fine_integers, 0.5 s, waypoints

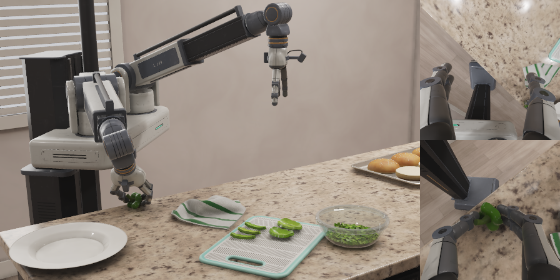R 244 -383 941, -9 60 -80, 99 14 -1, 33, tips 0 -27 146, 12 20 147, -12 25 147. L 610 -95 1187, 0 0 -100, 0 -100 0, 126, tips 0 75 145, 12 -74 147, -12 -74 147. Camera 857 -1912 1503, -24 94 -24, 97 24 -3
24442,-38326,94067,-17011,-19556,-5628,3268,0,-2742,14574,1152,1966,14709,-1152,2505,14691,60973,-9534,118680,-31398,-6,20,12610,0,7516,14543,1152,-7410,14652,-1151,-7410,14652

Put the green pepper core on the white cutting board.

25750,-39528,95727,-17367,-19971,-5203,1486,0,-1804,14326,1151,1528,14463,-1151,1943,14576,60972,-9540,118681,-31405,-6,9,12610,0,7516,14543,1152,-7410,14652,-1151,-7410,14652
